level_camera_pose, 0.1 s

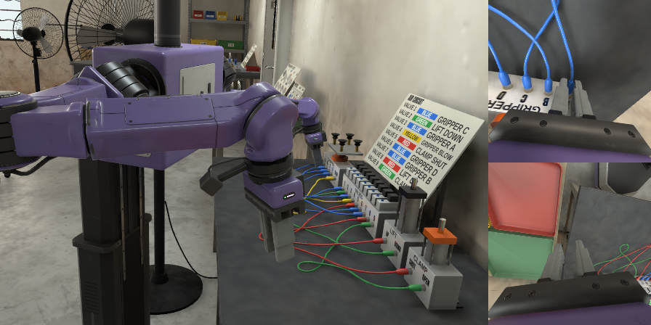R 70 328 623, 18 98 9, -44 0 90, 23. L 304 498 1638, 27 96 2, -8 0 100, 12. Base. Camera 541, 2 30 95, 100 -5 0
R518582406518598509456500590023 L576625659527596502492500600012 B500500500

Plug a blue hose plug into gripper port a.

L578625659528596502492500600000
